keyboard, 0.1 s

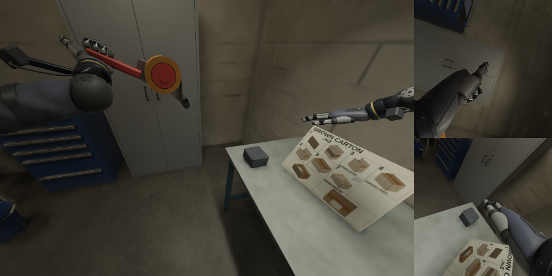R 479 307 470, -7 99 10, -64 -13 76, 29, tips 55 104 75, 27 143 97, 4 153 102, -18 145 98, -40 123 85. L -293 -28 460, 11 -75 65, 71 -40 -58, 0, tips 65 -95 80, 22 -42 66, 5 -40 66, -11 -38 65, -28 -41 69. Base. Head -3 34. Camera 1435, 0 56 83, 100 0 0

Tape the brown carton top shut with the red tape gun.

B 0 0 -0.2
